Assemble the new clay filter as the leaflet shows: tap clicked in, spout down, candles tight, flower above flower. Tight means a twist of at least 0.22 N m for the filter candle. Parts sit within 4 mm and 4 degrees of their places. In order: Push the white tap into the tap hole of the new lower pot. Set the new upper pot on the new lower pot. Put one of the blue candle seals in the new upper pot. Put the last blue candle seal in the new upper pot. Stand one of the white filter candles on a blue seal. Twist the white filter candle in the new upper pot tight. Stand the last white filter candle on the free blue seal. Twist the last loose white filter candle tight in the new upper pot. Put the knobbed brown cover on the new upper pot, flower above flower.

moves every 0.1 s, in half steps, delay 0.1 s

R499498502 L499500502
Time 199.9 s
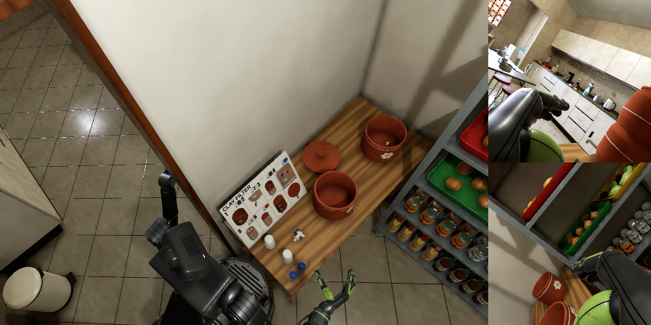C560 R543813303500510599600508500096t515488623i521606624m504606625r487607622l472604602e496877236 L400832461582516555548534419096t515512623i521394624m504394625r487393622l472396602e363893368

hold
R499496506503498502500
R497492517509494505500
R494486525514490508500 L502500501
R489480533517486510500e511496505
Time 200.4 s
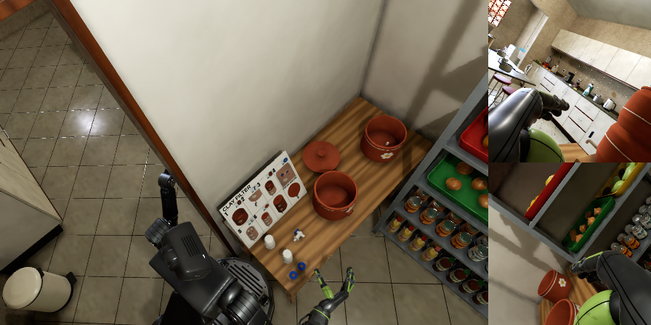C560 R543811305496506600599511503096t515488623i521606624m504606625r487607622l472604602e496877236 L400832461582516555548534419096t515512623i521394624m504394625r487393622l472396602e363893368

R485474540522482513500e513494506
R482470545527480521500e517496510
R479466550531476526500e521496515
R475462553533470530500e523496516
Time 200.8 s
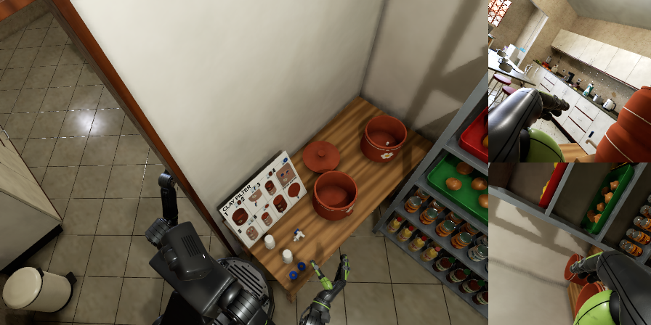C560 R539805314483486598596521520096t515488623i521606624m504606625r487607622l472604602e500876238 L400832461582516555548534419096t515512623i521394624m504394625r487393622l472396602e363893368

R471458555535466535500e525494517
R468456556535464542500e526492518
R468456556535460550500e527490521
R470458554534456556500e529490522
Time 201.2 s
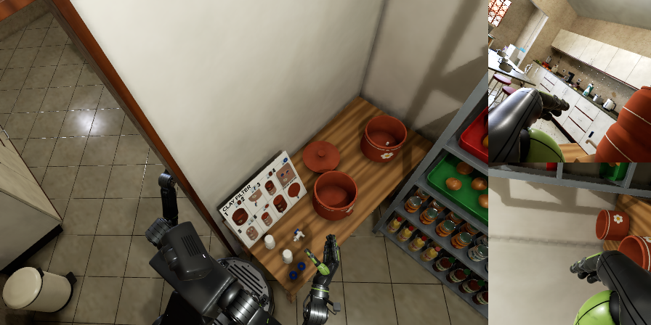C560 R531793327466449579573539556096t515488623i521606624m504606625r487607622l472604602e507874243 L400832461582516555548534419096t515512623i521394624m504394625r487393622l472396602e363893368

R471460552531452561500e530488520
R473462552528450569500e531484521
R478468552524448573500e531482521
R484476553519448577500e530482520
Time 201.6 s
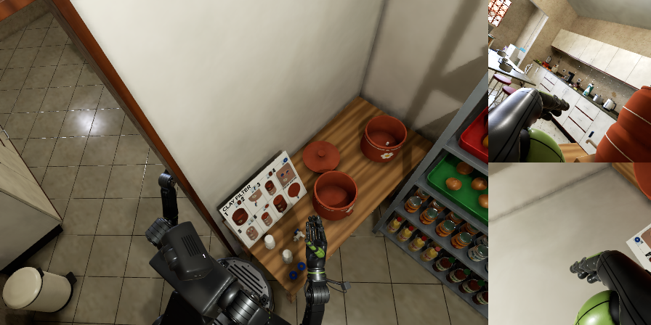C560 R526784337476418552523548585096t515488623i521606624m504606625r487607622l472604602e514871248 L400832461582516555548534419096t515512623i521394624m504394625r487393622l472396602e363893369

R490484555514446581500e530480520
R496494556510446583500e528478519
R501506559506448586500e527476517
R505518561501450587500e526474516
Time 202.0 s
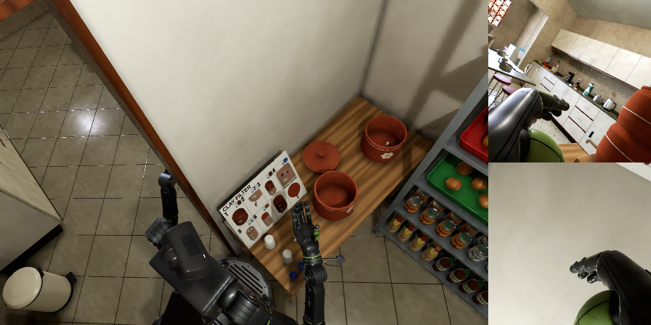C560 R527782350514410541460533585096t515488623i521606624m504606625r487607622l472604602e520866252 L400832461582516555548534419096t515512623i521394624m504394625r487393622l472396602e363893368

R509528562498454588500e527474514
R510538560495456588500e525472513
R511544558496458591500
R511546551498462595500e523470512
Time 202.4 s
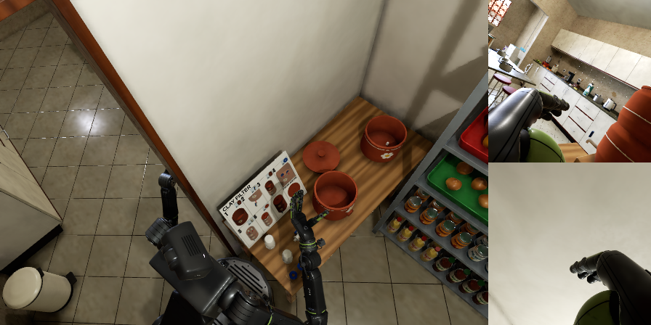C560 R531791364553434553424491565096t515488623i521606624m504606625r487607622l472604602e526860256 L400832461582516555548534419096t515512623i521394624m504394625r487393622l472396602e363893369

R511548544499464598500e522468511
R510552537501468599500e520468510
R514560532499474598500e520468505
R515566525500482593500e519468507
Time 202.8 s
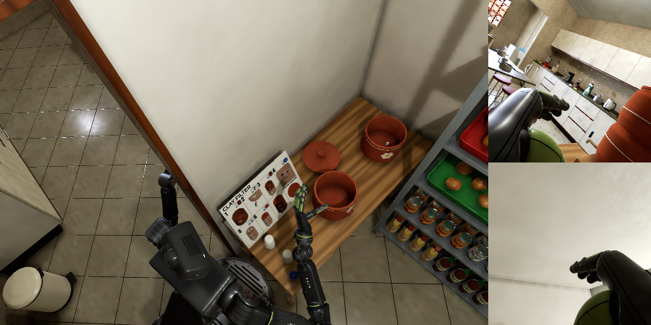C560 R534805373571482568439436547096t515488623i521606624m504606625r487607622l472604602e530854258 L400832461582516555548534419096t515512623i521394624m504394625r487393622l472396602e363893368

R515570518498490588500e516470508
R514572511498496581500e513472506
R516572505498502573500e511474505
R515570498498506564500e511476502
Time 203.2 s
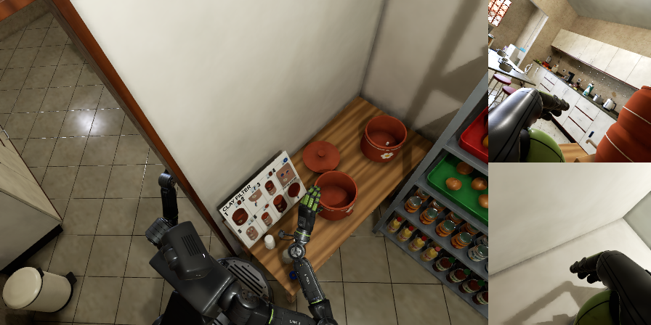C560 R537821376566522572481413545096t515488623i521606624m504606625r487607622l472604602e533849259 L400832461582516555548534419096t515512623i521394624m504394625r487393622l472396602e363893368

R514564492498510557500e509480501
R513556489497512547500e508482502
R512548488498512538500e506484501
R509540489497510531500e504488500
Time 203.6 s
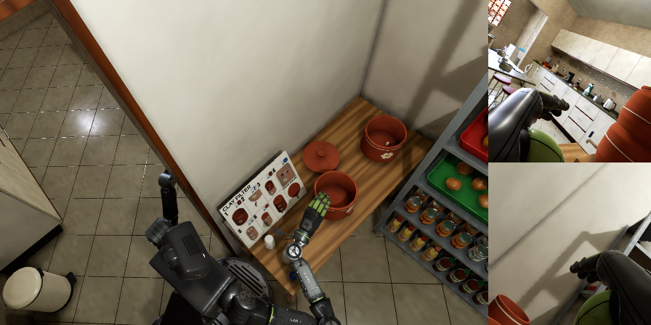C560 R540838374556550566524414545096t515488623i521606624m504606625r487607622l472604602e535844259 L400832461582516555548534419096t515512623i521394624m504394625r487393622l472396602e363893368

R506530490498508522500e504490498
R503520490498508515500e503496499
R501508494499504509500e502496501
hold
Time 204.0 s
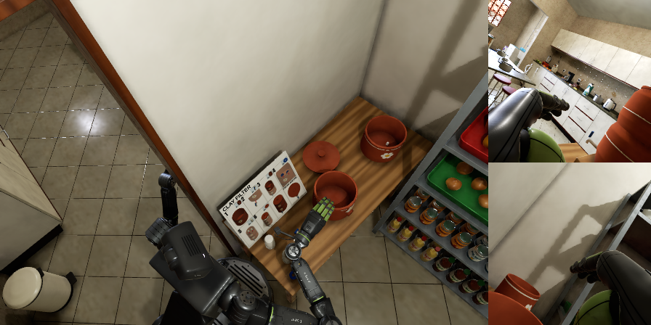C560 R541843372552557563537418544096t515488623i521606624m504606625r487607622l472604602e535842259 L400832461582516555548534419096t515512623i521394624m504394625r487393622l472396602e363893368

hold
R500498500
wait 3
R498496499
hold
hold
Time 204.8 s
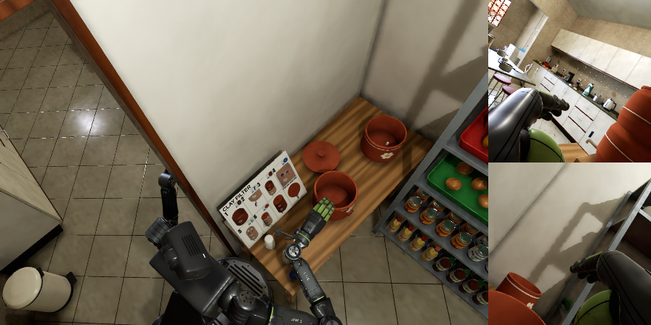C560 R541843372552558563537418544096t515488623i521606624m504606625r487607622l472604602e535842259 L400832461582516555548534419096t515512623i521394624m504394625r487393622l472396602e363893369

hold
Re495514501
Re486536501
Re478552501
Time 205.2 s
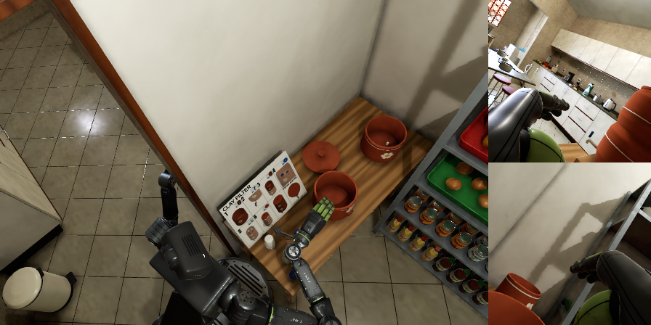C560 R541843372552558563537418544096t515488623i521606624m504606625r487607622l472604602e534846259 L400832461582516555548534419096t515512623i521394624m504394625r487393622l472396602e363893368

Re475558503
Re473560507
Re466564510
Re461566514
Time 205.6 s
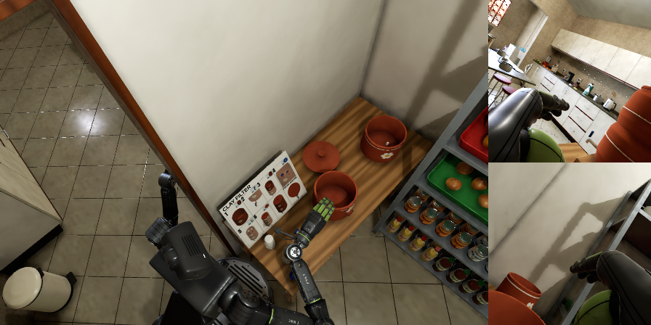C560 R541843372552558563537418544096t515488623i521606624m504606625r487607622l472604602e528859261 L400832461582516555548534419096t515512623i521394624m504394625r487393622l472396602e363893369

Re457566516
Re453566520
Re447564526
Re442562530
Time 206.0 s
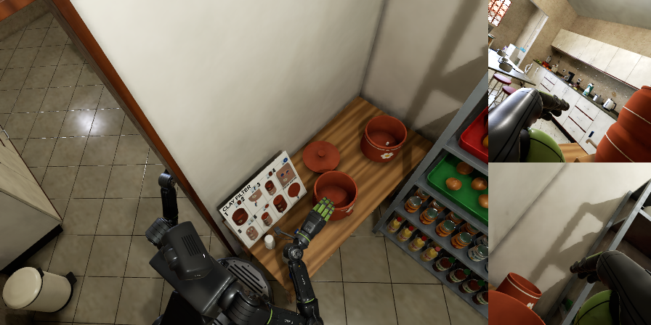C560 R541843372552558563537418544096t515488623i521606624m504606625r487607622l472604602e521870264 L400832461582516555548534419096t515512623i521394624m504394625r487393622l472396602e363893369

Re440558534
Re437556539
Re434550544
Re446536535
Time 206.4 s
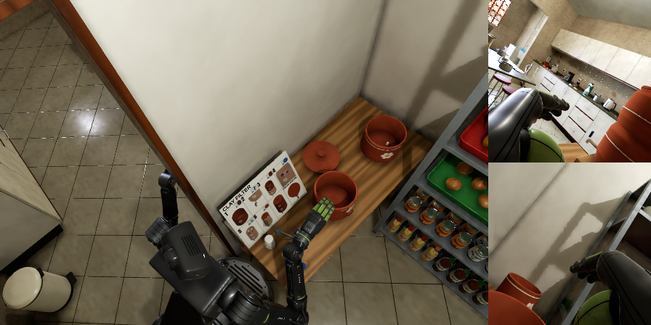C560 R541843372552558563537418544096t515488623i521606624m504606625r487607622l472604602e504885274 L400832461582516555548534419096t515512623i521394624m504394625r487393622l472396602e363893368

hold
hold
hold
hold
B498499505
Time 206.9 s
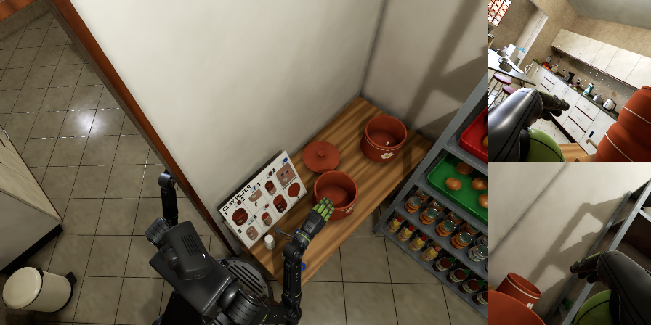C560 R541843372552558563537418544096t515488623i521606624m504606625r487607622l472604602e501887276 L400832461582516555548534419096t515512623i521394624m504394625r487393622l472396602e363893368

B493496516
B488493531
B483490545
B478486556
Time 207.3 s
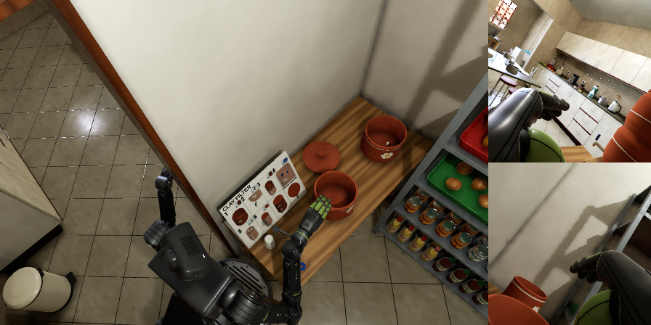C560 R536843377548558566534418547096t515488623i521606624m504606625r487607622l472604602e502887278 L389832457578516560553534422096t515512623i521394624m504394625r487393622l472396602e357893358

B475484564
B473483569
B472482571
B473482570
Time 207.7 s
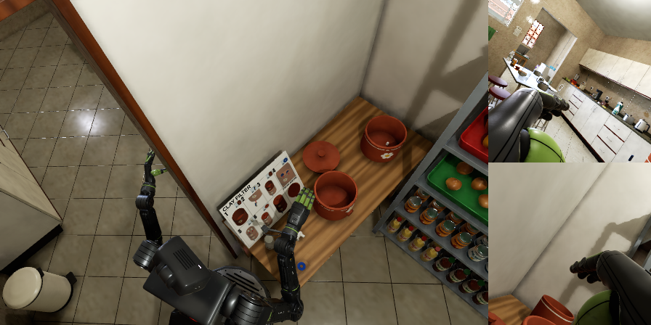C560 R518843386534557574524418552096t515488623i521606624m504606625r487607622l472604602e505887283 L358832435565516574567534434096t515512623i521394624m504394625r487393622l472396602e346893332

B475484567
B477486559
R501500502 B481489548
B486492536
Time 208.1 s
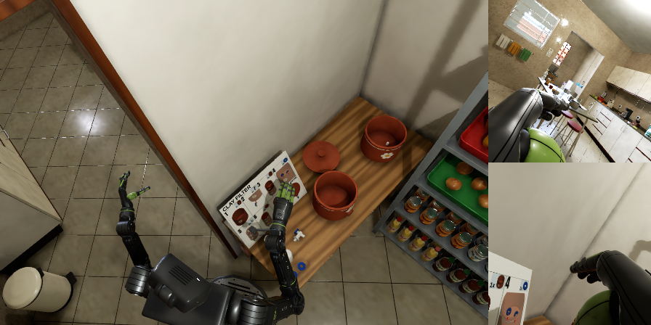C560 R501843391520557579514418556096t515488623i521606624m504606625r487607622l472604602e506887287 L335832412551516585578534447096t515512623i521394624m504394625r487393622l472396602e341893312

B492495521
B497497508
B497495501
B493488500
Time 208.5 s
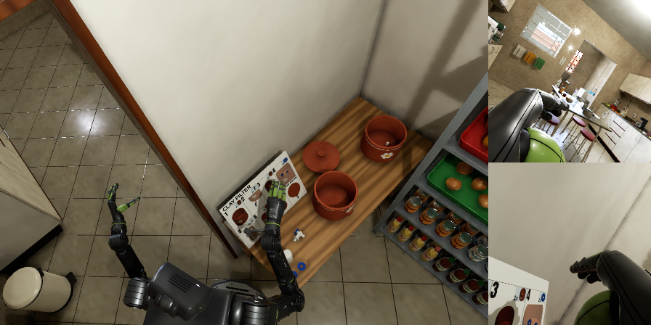C560 R494843393514557581510418557096t515488623i521606624m504606625r487607622l472604602e507887289 L327832401545516588581534453096t515512623i521394624m504394625r487393622l472396602e341893301

B488479501
B483471502
B479465502
B475459503
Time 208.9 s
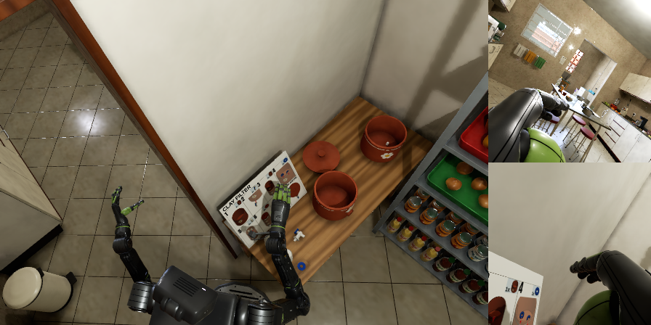C560 R502843386514558581510418557096t515488623i521606624m504606625r487607622l472604602e517887280 L335832393544516588582534453096t515512623i521394624m504394625r487393622l472396602e351893292

B472453504
B470449504
B469445504
B467443505
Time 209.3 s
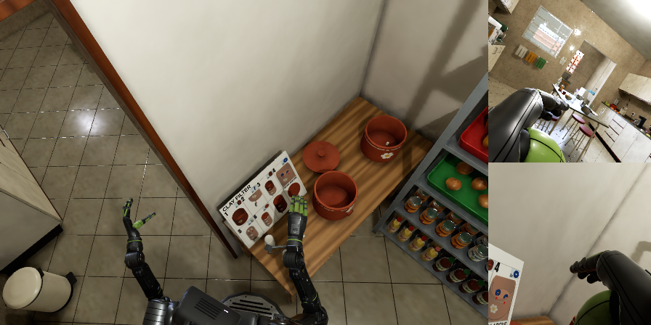C560 R517843373513558581509418557096t515488623i521606624m504606625r487607622l472604602e531887269 L350832378543516589582534454096t515512623i521394624m504394625r487393622l472396602e365893279

B466442505
B465441504
B466441504
B467443504
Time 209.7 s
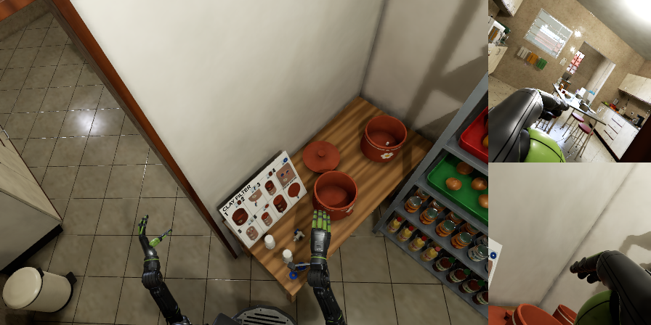C560 R541843353512557581509418557096t515488623i521606624m504606625r487607622l472604602e559887247 L374832356542516589583534455096t515512623i521394624m504394625r487393622l472396602e393893254

B468446504
B471451504
B474455504
B477461503
